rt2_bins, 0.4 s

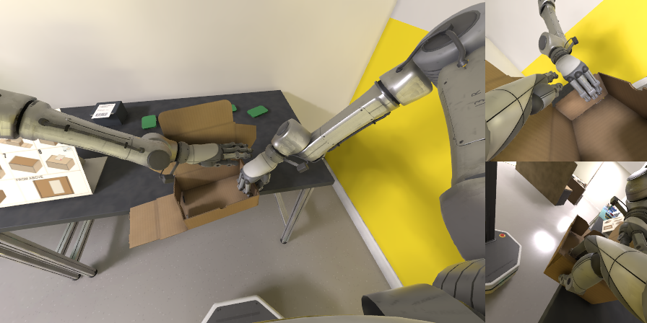R 486 -104 893, -1 5 -100, -21 98 5, 4, tips 17 42 132, 26 62 135, 6 63 133, -11 63 130. L 549 -13 940, 5 -39 -92, -13 91 -39, 39, tips 30 -105 101, 29 -155 105, 5 -165 111, -19 -156 105. Base. Camera 135 -12 1451, 66 -10 -75, -15 -99 0

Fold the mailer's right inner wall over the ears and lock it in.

0 129 130 128 130 128 111 255 127 128 129 129 129 129 128 127 128 128 128 128 128 128 128 128 128 128 160 128 128 128 128 128 128 128 128 128 128 128 128 128 128 128
